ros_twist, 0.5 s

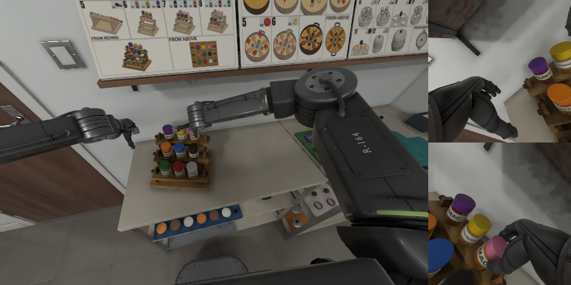R 601 25 204, 15 2 -99, 98 13 15, 38, tips 12 13 105, 18 65 106, 3 64 105, -10 61 102, -23 62 92. L 550 254 237, 15 2 -99, -98 -13 -15, 70, tips 13 1 105, 18 -81 106, 3 -83 105, -10 -82 102, -24 -83 89. Base. Camera 133 -7 620, 68 -8 -73, -11 -99 0

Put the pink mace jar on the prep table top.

right_twist: {linear: {x: 0.032, y: -0.081, z: 0.110}, angular: {x: 0.00, y: 0.00, z: -0.03}}
right_gripper: {position: 0.020}
right_thumb: {thumb_x: 0.001, thumb_y: 0.027, thumb_z: -0.005}
right_index: {index_x: -0.001, index_y: -0.021, index_z: -0.004}
right_middle: {middle_x: 0.000, middle_y: -0.015, middle_z: -0.002}
right_ring: {ring_x: 0.000, ring_y: -0.008, ring_z: 0.000}
right_little: {little_x: 0.000, little_y: -0.008, little_z: 0.000}
left_twist: {linear: {x: 0.001, y: 0.000, z: -0.001}, angular: {x: 0.00, y: 0.00, z: 0.00}}
left_gripper: {position: 0.072}
left_thumb: {thumb_x: 0.000, thumb_y: 0.013, thumb_z: -0.001}
left_index: {index_x: 0.000, index_y: -0.008, index_z: -0.001}
left_middle: {middle_x: 0.000, middle_y: 0.000, middle_z: 0.000}
left_ring: {ring_x: 0.000, ring_y: 0.000, ring_z: 0.000}
left_little: {little_x: 0.000, little_y: 0.000, little_z: 0.000}
cmd_vel: {linear: {x: 0.000, y: 0.000}, angular: {z: 0.000}}
